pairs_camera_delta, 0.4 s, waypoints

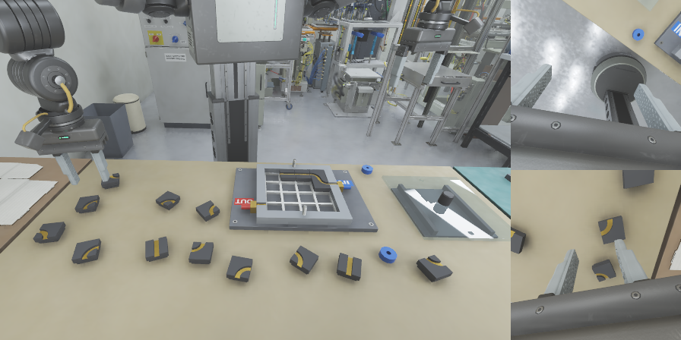R -358 14 537, -2 82 57, -98 11 -19, 49. L 413 -237 658, -2 82 57, -94 17 -28, 110. Base. Camera 1265, 2 -82 -57

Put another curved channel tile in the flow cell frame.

R: position x=-27 y=+30 z=+13 rotation rx=-0.2 ry=-1.6 rz=-0.3 | L: position x=+0 y=+0 z=+0 | base forward=+0 left=+0 turn_left=+0.0
